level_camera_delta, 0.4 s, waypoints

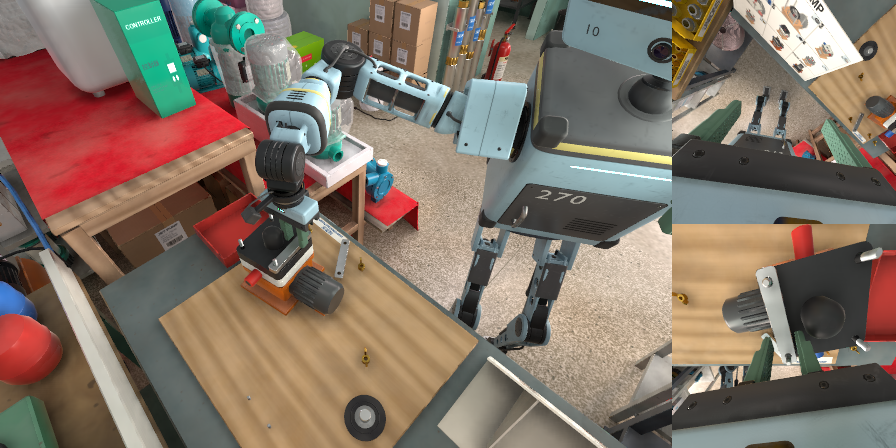R -108 586 494, 1 100 0, -83 1 56, 30. L 414 293 242, 0 100 0, -96 0 28, 110. Base. Camera 772, -3 74 67, 100 3 0

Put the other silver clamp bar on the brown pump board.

R499514499500499500500 L500500500 B500500500
